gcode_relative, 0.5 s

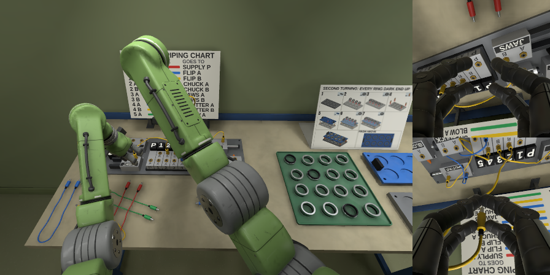R 622 96 339, 47 -11 -88, 21 98 -1, 0, tips 18 -5 147, 18 6 148, -18 12 147, -18 -12 147. L 584 278 159, 28 -13 -95, 42 91 0, 21, tips 18 19 147, 18 -18 147, -18 -19 147, -18 18 147. Base. Head 0 46. Camera 115 2 742, 70 0 -72, 0 -100 0

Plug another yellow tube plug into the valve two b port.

T1 G91 G1 X-11.7 Y-16.7 Z-8.9 A-0.5 B1.4 C5.0 S0.0
T2 G91 G1 X0.0 Y0.0 Z0.0 A0.0 B0.0 C0.0 S21.6
